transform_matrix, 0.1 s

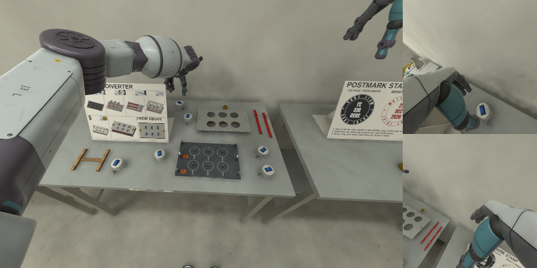R 669 -466 490, 0 0 -100, 100 0 0, 119, tips 21 -14 152, 30 130 154, 6 130 155. L 929 181 129, 0 0 -100, -51 -86 0, 67, tips 22 -14 153, 30 -102 155, 6 -102 155. Base. Head 3 50. Camera 144 3 662, 64 3 -77, 4 -100 0
right matrix: 0.000 1.000 0.004 0.669 1.000 0.001 -0.002 -0.466 -0.002 0.004 -1.000 0.490; gripper: 0.119; thumb: 0.021 -0.014 0.152; index: 0.030 0.130 0.154; middle: 0.006 0.130 0.155
left matrix: 0.863 -0.505 -0.002 0.929 -0.506 -0.863 -0.004 0.181 0.000 0.004 -1.000 0.129; gripper: 0.067; thumb: 0.022 -0.014 0.153; index: 0.030 -0.102 0.155; middle: 0.006 -0.102 0.155
base: 0.000 0.000 0.000
head: 0.045 0.873

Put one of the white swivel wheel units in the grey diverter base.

right matrix: -0.001 1.000 0.004 0.669 1.000 0.001 -0.001 -0.466 -0.001 0.004 -1.000 0.491
left matrix: 0.862 -0.507 0.003 0.928 -0.507 -0.862 -0.002 0.182 0.003 0.001 -1.000 0.097; gripper: 0.068; index: 0.030 -0.102 0.154; middle: 0.006 -0.101 0.154
